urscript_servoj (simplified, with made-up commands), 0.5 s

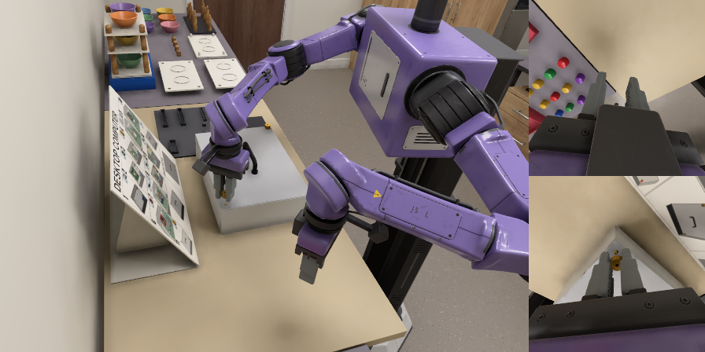R joints 75 -18 100 49 -73 -112 -143, 494 164 128, 0 0 -100, 91 -42 0, 16. L joints 133 110 49 130 -57 -124 32, 340 421 173, 0 0 -100, -57 -82 0, 30. Torso joints 786. Base. Camera 515 856 740, -12 -77 -62, -99 9 8
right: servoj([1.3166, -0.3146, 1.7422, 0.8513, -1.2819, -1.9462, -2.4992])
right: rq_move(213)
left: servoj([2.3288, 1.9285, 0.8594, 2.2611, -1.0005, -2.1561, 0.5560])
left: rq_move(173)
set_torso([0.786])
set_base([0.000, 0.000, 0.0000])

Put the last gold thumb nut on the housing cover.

right: servoj([1.3064, -0.3129, 1.7305, 0.8577, -1.2909, -1.9321, -2.7325])
right: rq_move(255)
